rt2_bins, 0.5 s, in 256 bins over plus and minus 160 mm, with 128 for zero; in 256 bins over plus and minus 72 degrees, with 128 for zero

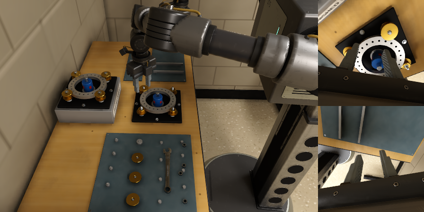R 410 -383 160, 0 1 -100, 50 -87 0, 36. L 541 -39 91, 1 0 -100, -66 -75 -1, 49. Base. Camera 399 752 727, 7 -73 -68, -100 -10 0

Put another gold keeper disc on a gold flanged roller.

0 128 128 128 128 128 128 173 122 200 125 128 128 128 142 128 128 128
